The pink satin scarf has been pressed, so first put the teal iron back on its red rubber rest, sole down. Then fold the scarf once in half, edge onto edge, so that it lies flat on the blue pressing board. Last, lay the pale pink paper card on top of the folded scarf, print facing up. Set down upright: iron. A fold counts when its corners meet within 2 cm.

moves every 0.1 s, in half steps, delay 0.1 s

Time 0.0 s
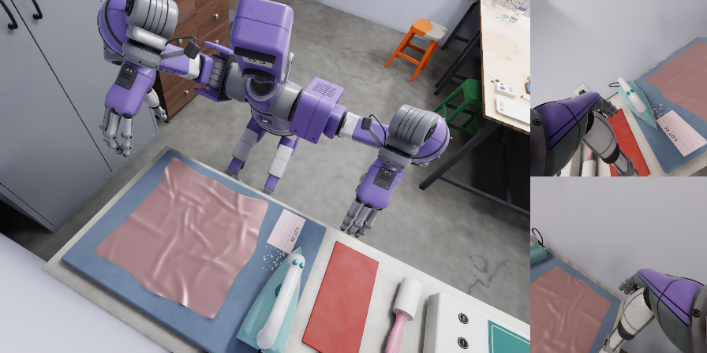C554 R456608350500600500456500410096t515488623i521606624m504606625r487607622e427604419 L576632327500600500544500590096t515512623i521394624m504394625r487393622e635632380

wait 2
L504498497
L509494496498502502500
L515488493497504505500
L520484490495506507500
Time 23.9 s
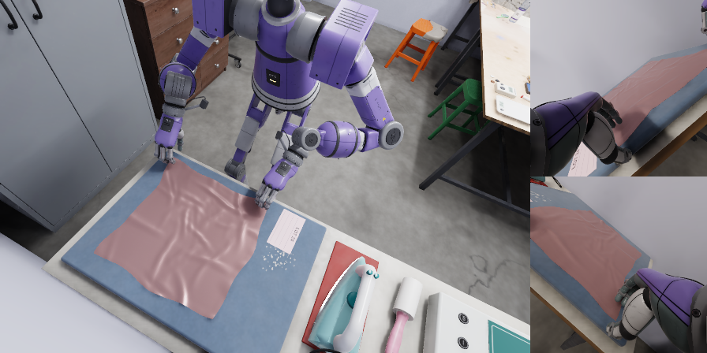C554 R454678392501600504468504405040t515519624i521574625m504574625r488575622e446660481 L529681358482595474553531579047t515484625i521422626m504422625r488422622e624647408

R500520500 L500520500
R500518500 L500516500
L500512500
Ri500501501 Lm500501501
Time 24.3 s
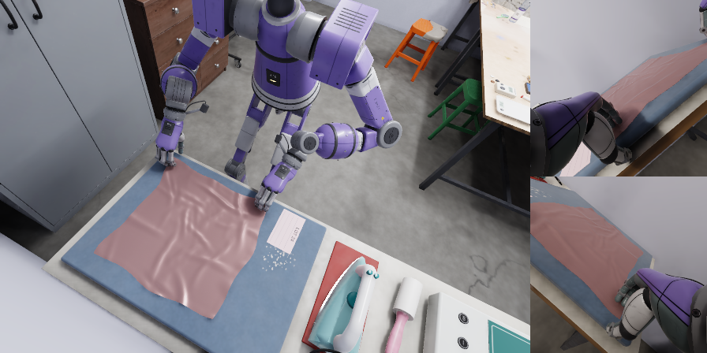C554 R454681392501600503468503405038t515519624i521573625m504573624r488575622e447660482 L529684358481595473553532578048t515484625i521422626m504421625r488422622e624648411

R500514502m500502501
L500510500m501502501
R501514504i500502501
R504512511m500503501 L500508500
R508512517502500500500i500502501
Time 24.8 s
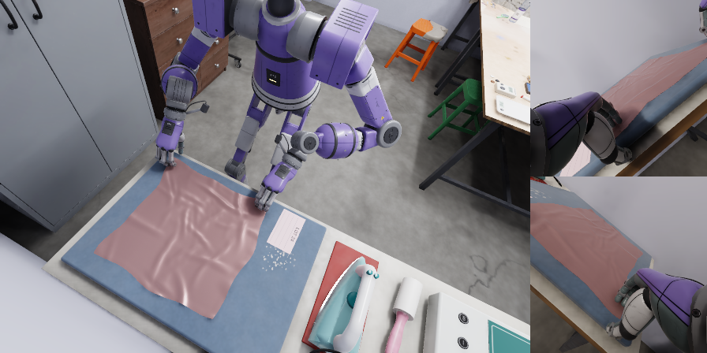C554 R454681392501600502468502405039t515519624i521573625m504573625r488575622e447660483 L529684358481594473553533578048t515484625i521422626m504421625r488422622e624648411

R508516519491500504500m500502501 Lt501500499i500501499m500503501
R508520519479500508500m500499501 Lt500498500i500503500r500502500
R508522517471500510500i501497500 L501508504500500500500t500496500m500501501r500505500
R507522515469498510500i501496499m500496500 L503508505498500502500t501489499i500506500m500503500
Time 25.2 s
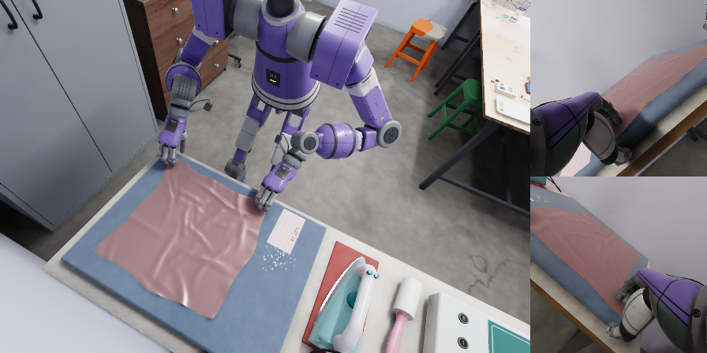C554 R455682394497600493468492406044t515519624i521578626m504579626r488575622e450659491 L529684358481594473553533578046t515484624i521423625m504421625r488422622e624648411

R507522513469498510500i501496499m500494500 L504508507496500503500t500498500i500503500m500501500r500502500
R507520513471500508500t500502500i500495499m501498499r500498500 L504508507496500503500t500492499i500507499m500505499r500504500
R507516513479500506500t500505500m501497499r500497500 L504508507496500503500t501482495i500514497m501509498
R506512511486500503500t501515497i499491498m501494498r500497500 L504506507495500503500t502478494i499517497m501510498
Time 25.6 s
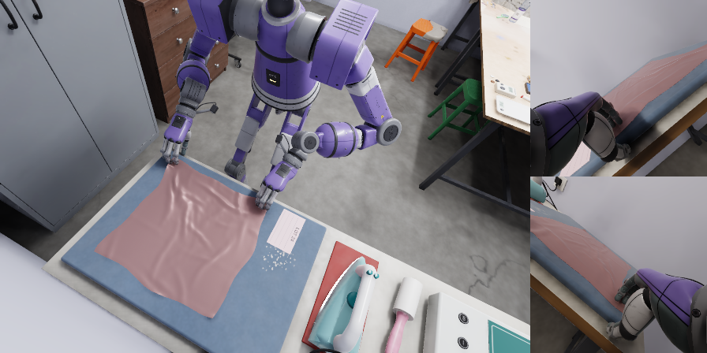C554 R456684395489594467470465411043t515520624i521576625m504580626r488574622e460656508 L530684359479593469552538577036t515475624i521425626m504422625r488428622e625648415

R504510507490500502500t502525493i499483497m500491498 L504506507493500506500t503471489i499522494m500512497r500503500
R504508507492500502500t502526491i499480496m500490498r500498500 L504506507493500506500t502477491i499519495m500510498r500503500
R504508507491500504500t502519493m500491498r500497500 L504508507491500506500t502482494i500515496m500506499r500504500
R501508506491500504500t501512497i500486497m500494500r500496500 L501508506491500506500t501490497i500509498m500503500r500504500
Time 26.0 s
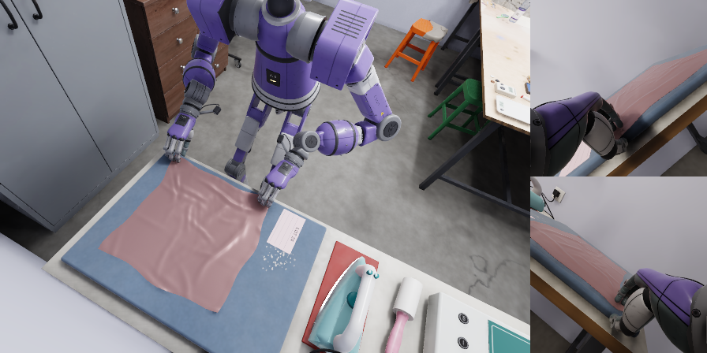C554 R457685397487591460471458414023t516535621i521571625m504573624r488571622e464655512 L530684360475590464551544574019t515466622i520433624m504432623r488432622e626648420

R501508506489500504500t500506499i500489498m500498501r500496500 L501508506489500506500t501496500i500506500m500501501r500504500e499504533
R504510507487500505500t500501500i500492499r500496500 L501508506489500508500t500501501i500503500m500500501e496504542
R504510507485500505500t500497501i500496500r500496500 L504508507488500509500t500502501i500503500r500502500e491506553
R504508507483500506500 L504508507486500509500t500501501m500501501r500502500e486508562
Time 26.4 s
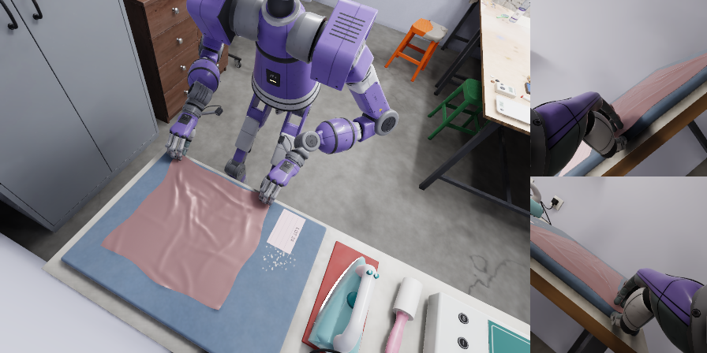C554 R457685398484586451473448419016t516537622i521567625m504570625r488566622e471654516 L530684361470585457548553570016t515464622i520435625m504433624r488436622e626648428

R504506507i500495499 L504506507489500506500e489504545
Rm500499500r500499500 L501502506t501498500i500505500m500502500
R501502504t500501500 L501500504t501496499i500506499m500504499r500502500
R501500504t500502500i500495499m500499500 L501498504t501495499i500507499m500504499r500502500
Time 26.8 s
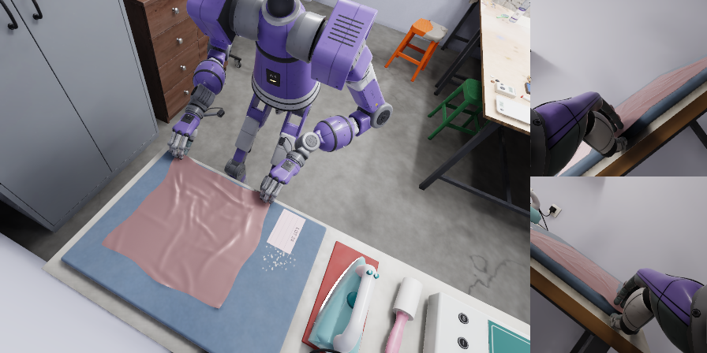C554 R458685398482581444475441423018t516534622i521566625m504569625r488563622e479653518 L531685363466580451545560566016t515465623i520435625m504432625r488438622e624649437

Rt500503500i500494499 Lt500494498i500508498m500504499r500502500
R503498504t500504499i500493499m500498500r500499500 L503498504t500495498i500507498r500502500
R503498504t499495502i500500501m500499501r500498500 L503498504t500495498i500507498m500503499r500502500
R503498504t499497502i500497501m500497501r500495500 Lt501495499
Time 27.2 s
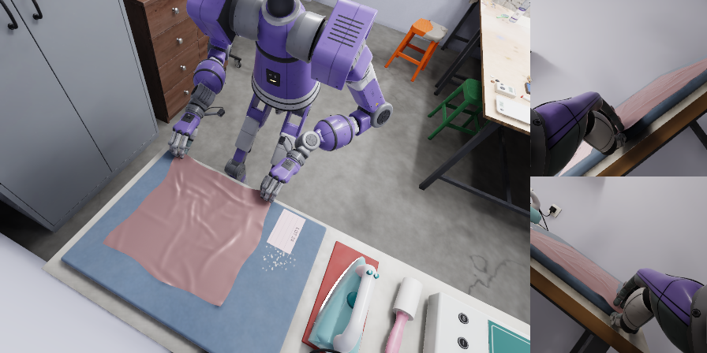C554 R458685399482581445475442423013t516537622i521564625m504567625r488563622e479653519 L531684363466580451545560566005t516459621i520440624m504437624r488440622e625649437

Rt499498502i500496500m500496500r500495500 L500500502t501495499i500506499m500502500
R500496500t500503501i500493500m500495500r500495500 L500498502t500495499i500506499m500502500r500501500
R500484498t500504500i500492499m500495500r500495500 L500484500t501494498i500508498m500503500r500502500
R498476498t500505500i500492499m500495500r500495500 L498474498t501492497i500509497m500504499r500503500
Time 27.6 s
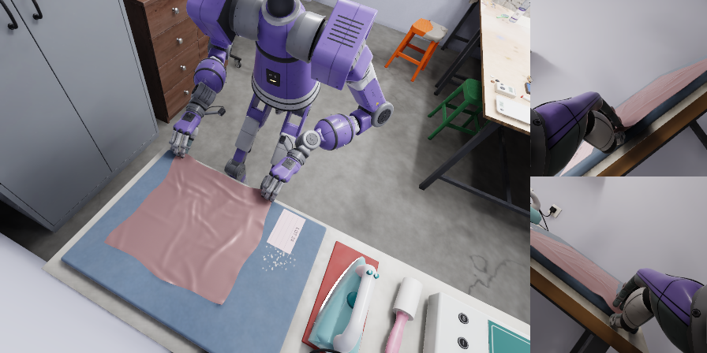C554 R459684400482581445475442423013t515535625i521562626m504563625r488557622e479652519 L531684364466580451545560566000t516455621i521442624m504440624r488442622e625648437

Rt500505500i500493500m500495500r500495500
R500494498t500505500i500495500m500495500r500495500 Li499509497r500502500
Rt500506500i500493499m500495500r500495500 Lt501492497m500502500
Rt500506500i500494498m500495500 Lt502488495i499512495m500503499
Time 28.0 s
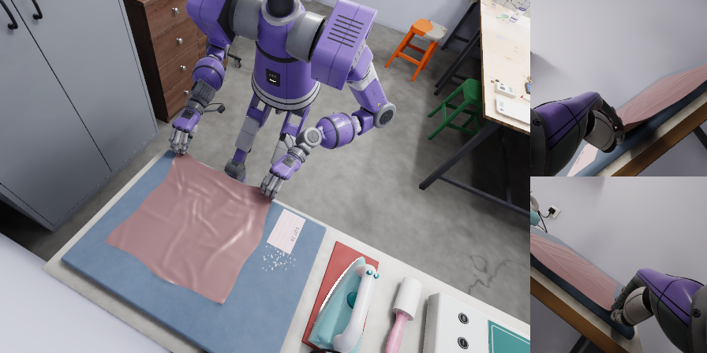C554 R459681399482581445475442423000t515540625i521553626m504557625r488551622e477652519 L531680364466580451545560566000t516455621i521443625m504443623r488445622e626648435

Rt500506499i500494498m500495500 L500500500t502491497i499510497m500502500r500501500
Rt500506499m500495500 Lt502489495i499512495m500503499
Rt501503499i500498500m500494500 Lt503488495i499512496m501504499r500502500
Rt502518495i499492497m500496498 Lt503492497i500510496m501503499
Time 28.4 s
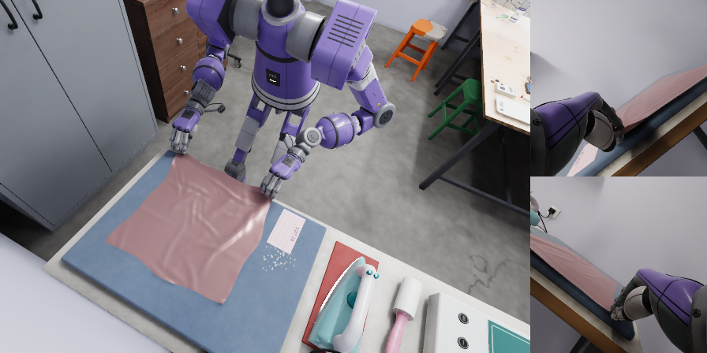C554 R459681399482581445475442423000t514541626i521552626m504551626r488547622e477652519 L531680363466580451545560566000t514453621i521445625m504443624r488446622e626648435

Rt504533486i498483492m501492494
Rt506546476i497476488m501488492
Rt507546474i497475487
hold
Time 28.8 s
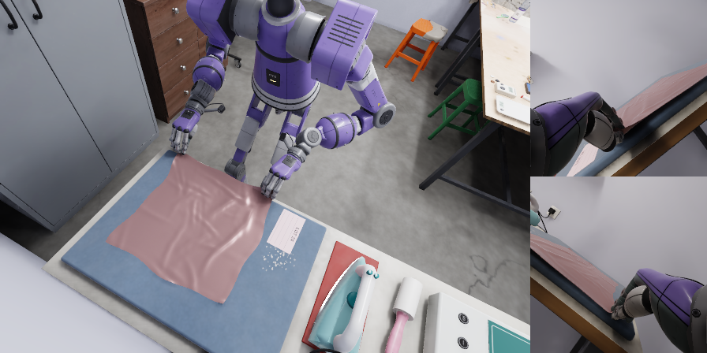C554 R459681399482581445475442423000t514543626i521550626m506551626r488547622e477652519 L531680363466580451545560566000t514454621i522445625m505443624r488447622e626648435

hold
Rt506544475
Rt506541477i497477488m498488493
R500498502t503524489i498488494m498495496r499505500
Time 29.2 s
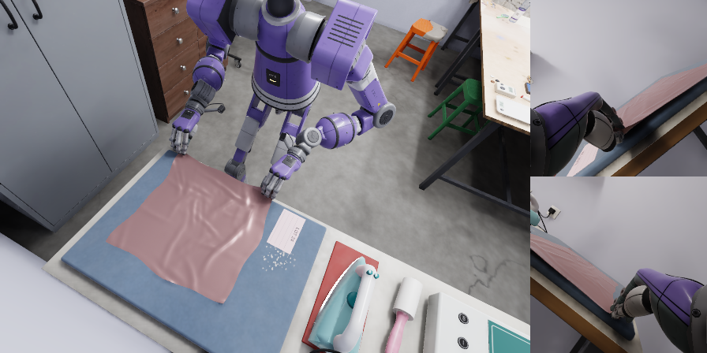C554 R459681399482581445475442423000t515544625i522551626m506551626r488547622e477652519 L531680364466580451545560566000t514454621i522445625m505443624r488447622e626648435

R500498500502500500500t501508496i499495497m499498498r500504500
R500500498508500498500t501491500i500508501m500507500r500508500
R497504496515500495500t501483499i499515500m500513500r500513500
R497506495523500491500t501476498i499522499m500518499r500517500
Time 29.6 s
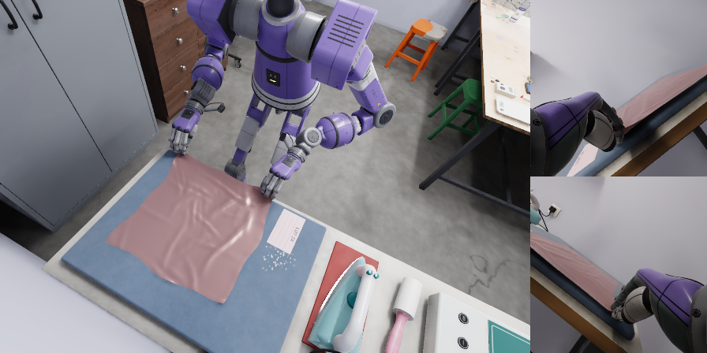C554 R459681399483584449474446420006t515538624i521559626m504558625r487557622e473652518 L531680364466580451545560566000t514454621i522445625m505443624r488447622e626648435

R497506495525500491500t500482499i499514498m500515500r500511500
R499504494521500494500t500492500i500505499m500508500r500509500
R500502498514500497500t500499501m500502501
hold
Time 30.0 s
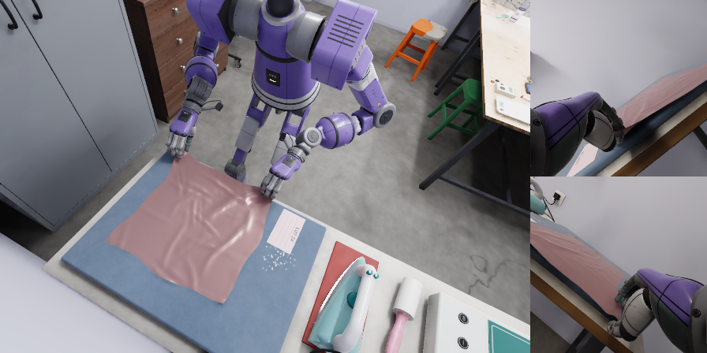C554 R458682399487591462471460413035t515521624i521572625m504572625r487571622e464654513 L531680363466580451545560566000t514454621i522445625m505443624r488447622e626648435

R500500500
hold
hold
R506506507
R511512512
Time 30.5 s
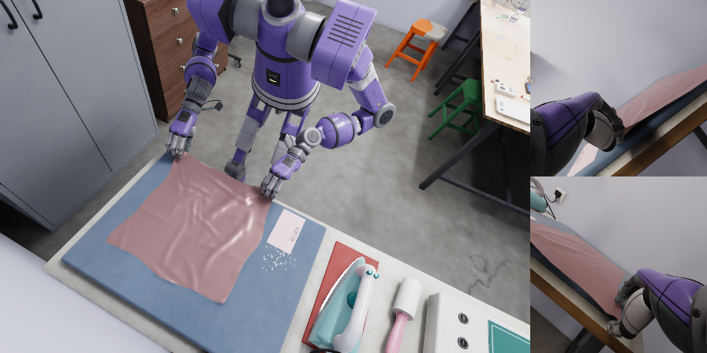C554 R458682399487592462471460413034t515522624i521572625m504572625r487572622e464654513 L531680363466580451545560566000t514454621i522445625m505443624r488447622e626648435

R510516510
R505516505t500502501i500499501m500498500r500498500
R500512502496500501500t500504500r500495500
R500512500494500501500t500512498i500495499m500495499r500495500
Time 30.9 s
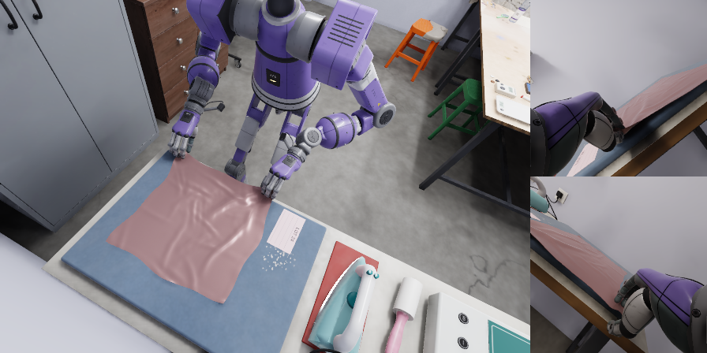C554 R460684400487591460472458414033t515524625i521571626m504572625r487570622e467653516 L531680364466580451545560566000t514454621i522445625m505443624r488447622e626648435

R500512500492500502500t500503500i500496500m501500500r500498500
R500510498490500502500t500508498i500493498m500497499r500498500
R500510500488500502500t500498501i500499500m500501501
R500510500487500505500t500499500
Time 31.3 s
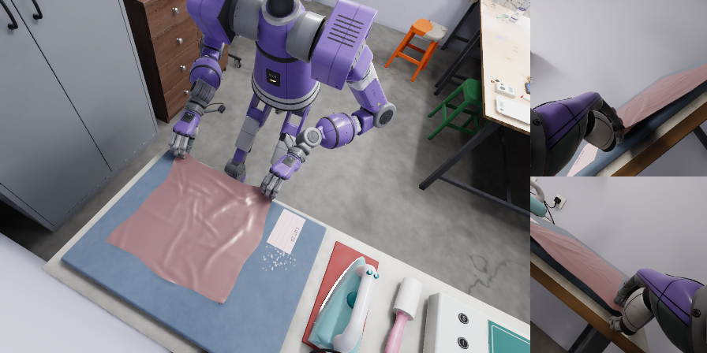C554 R460685400485587453473450418023t515532623i521568625m504570624r487566622e472653518 L531680364466580451545560566000t514454621i522445625m505443624r488447622e626648435

R500510500485500505500t501507498i500494499m500498500r500499500
R500508498483500506500t502520493i500487497m500494498
Rt499501501i500497500m500496500r500495500
R500504500t499494503i500503501m500497501r500494500
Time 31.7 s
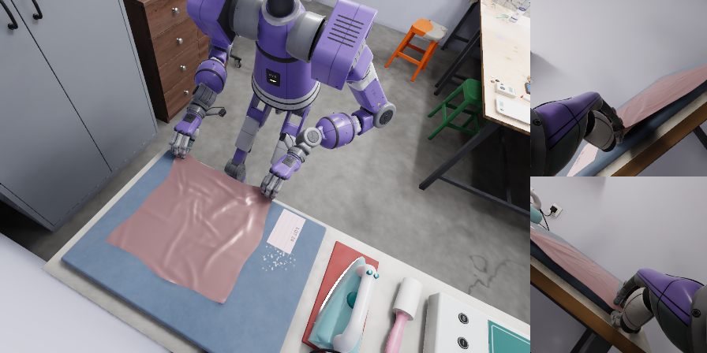C554 R459685399482581444475441423009t516542620i521565625m504567624r487564622e481653519 L531680364466580451545560566000t514454621i522445625m505443624r488447622e626648435

R500502502500500500500t499492504m500497501r500494500
R500502500t500500501m500496500r500499500
R500502498t500503500m500495500
R500500498t500504500m500494500
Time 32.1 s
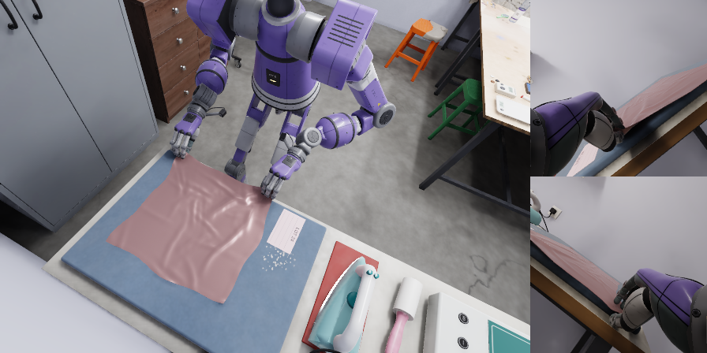C554 R460685399481580443475440424017t515535624i521569626m503566625r487561622e481653519 L531680364466580451545560566000t514454621i522445625m505443624r488447622e626648435

Rt500504500
R500500500m501500499
Rt500504500
R500498500
R499486496t500504500 L500494500
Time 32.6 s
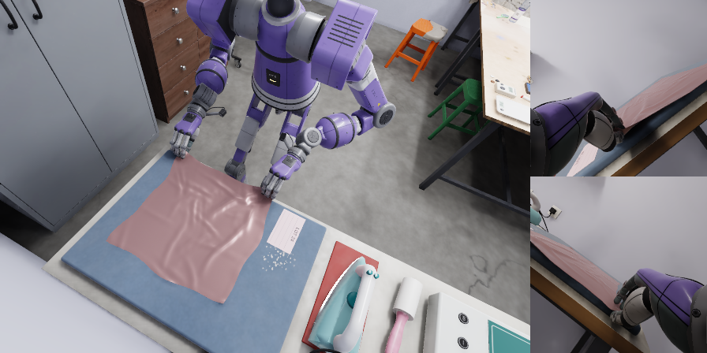C554 R460684399482581444475441424012t515540624i521569626m504565625r487561622e481653519 L531680364466580451545560566000t514454621i522445625m505443624r488447622e626648435

R499472494t500505500 L500488498
R497468496 L499484496
R497470496 L498486498
R498480498t500505498i500495499m500499500 L498492500
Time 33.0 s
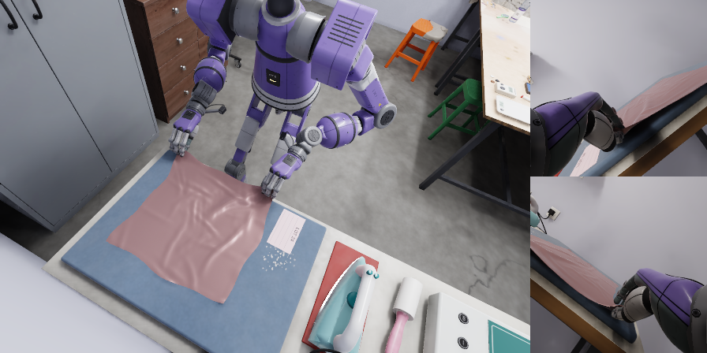C554 R459680398482581444475441423007t515545624i521569626m504565625r487561622e478653519 L531678363466580451545560566000t514454621i522445625m505443624r488447622e627647434

Rt502518491i500487496m500494498r500499499
Rt499501500i500495500m500496500r500494500
Rt499494503i500501501m500496501
R499498496t499490503i500503501m500497501r500495500 L499498496
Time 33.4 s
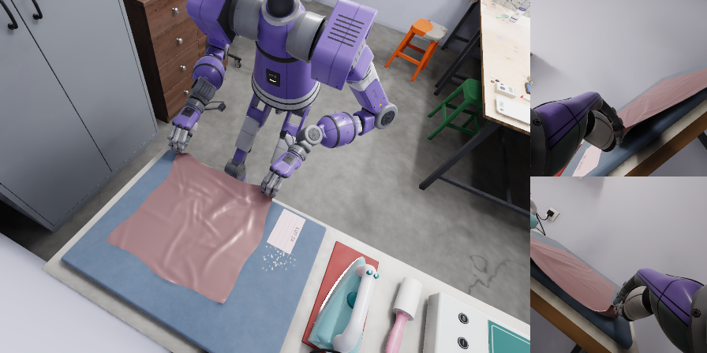C554 R459677398482581444475441423000t516552622i521563625m504561624r487559622e476653519 L531677363466580451545560566000t514454621i522445625m505443624r488447622e627647433

R492490481504502499500t500493501m500496500r500494500 L494488483502498500500
R484478461505502497500m500495500r500494500e444522457 L487478466505498497500
R474466442507502496500m500495500r500494500 L477468450507496496500
R467462431509504496500m500495500 L473464438509496494500
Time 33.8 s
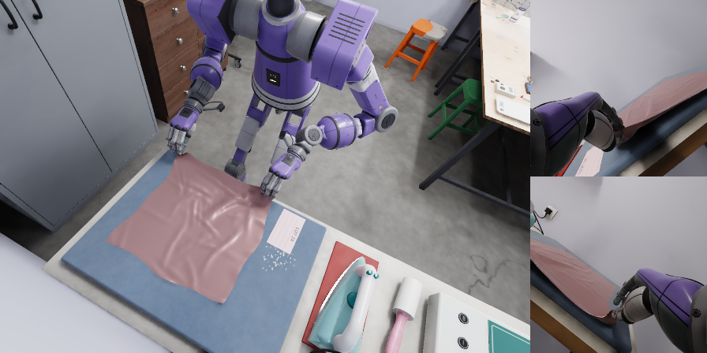C554 R458675394482582445474443423004t515543624i521566626m504557625r487551622e471655514 L529675360467581452545558568000t514454621i522445625m505443624r488447622e626648428

R464464424511504496500m500495500 L469466431511494494500
R463474420513504495500m500495500 L470474425513494493500t503489496i498510496m500504499e456512397
R460486416515504495500m500495500 L468486423515494493500t503486494i498512495m500505498
R459494412515506495500t501513495i500492498m500497498r500505500 L466492417516492490500t504482491i498515494m500507497
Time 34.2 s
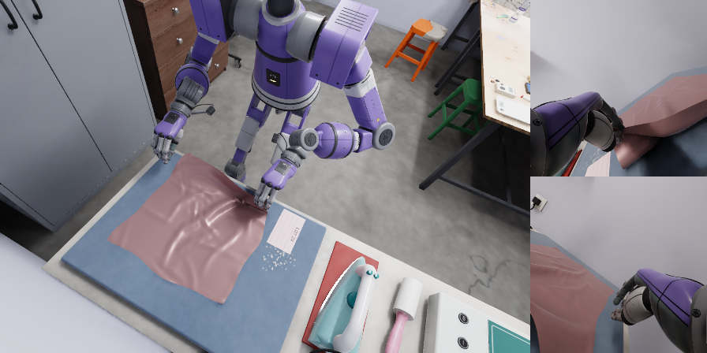C554 R451669379483586453470450419002t515541625i521566626m504551626r487548622e457662494 L524669346473586457544551574000t514454621i522445625m505443624r488447622e619652408

R459500411515506493500t503528487i499483495m500493495 L464500418518492490500t505479488i499517492m500508496r500501500
R459504411515506493500t505538477i499478491m501490493 L464506418518492490500t506475486i499519491m500509496
R462508414515506493500t503524487i499486495m501493496 L468512423514492491500t506472483i497521489m500510495
R462512418513506495500t502512493i499491497m500497499 L468514425513492493500i496520490
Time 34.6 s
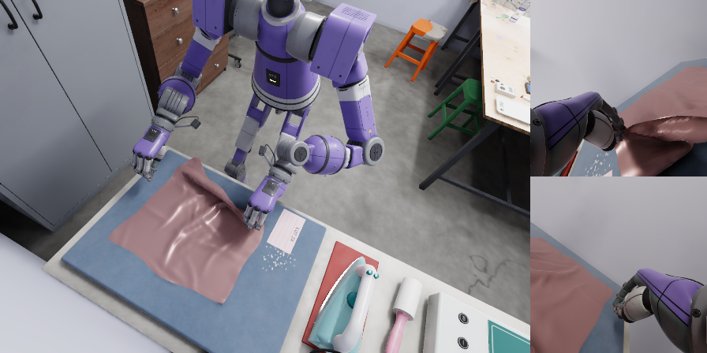C554 R442669361485592463464461415000t516554620i521560624m504546623r487552622e451663469 L517669330481592467543538582000t514452621i523446625m504444624r488448622e605653391

R463518422513506495500t500503498i499496499m499500500 L471520428513494493500i498521490r500501500
R464522424513504495500t499495501i500499500m500502501r500499500 L471522430511494494500
R466524425511504496500t499492502i500502501m500503502 L472520432509494494500m502511496e446486458
R467522429509504496500 L472518436507496496500m502511495
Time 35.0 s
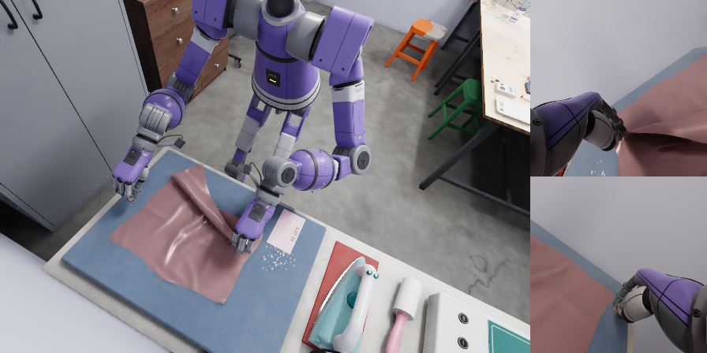C554 R435672345488596474460471413000t516553620i521562625m504546623r487552622e449659450 L511673315488596475541528587000t514452621i523446625m503444624r488449622e592653381

R470518435t498494502 L477514439i497521490m501511495
R471514439 L476512446t506472483r500501500
R475512448 L480508453
R479510457t498497501i500499499 L484506461i498522489
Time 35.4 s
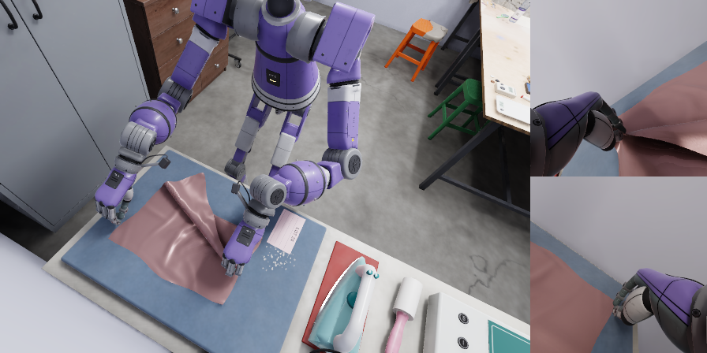C554 R428676330489597479458476413000t517548621i521564626m504547624r487551622e449652434 L505677301490597478540524588000t513452621i521446625m504444625r488450622e581649374

R489506476 L491504477
Lt506477488i499518491m501509496
Lt504484493i498514494m501507497
Lt504490497i500510496m500505498
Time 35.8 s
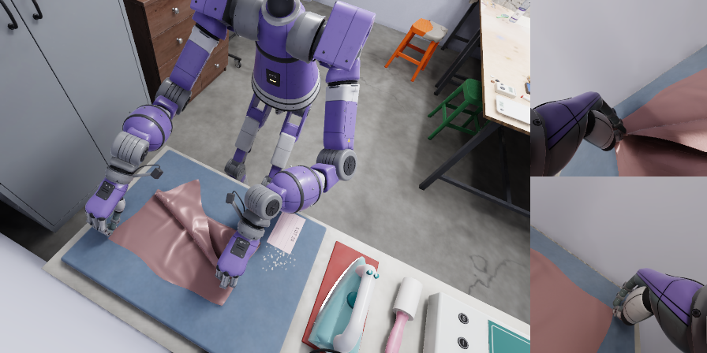C554 R426677326489597478458476413000t517548621i521562625m504547624r487551622e449651431 L503677297490597478540524588000t513452621i521446625m504444625r488450622e579649373

Rt497494503i500498501m500503501 Li501511496
hold
Ri500496500m500503501
Ri500494500 Lt504489495r500501500
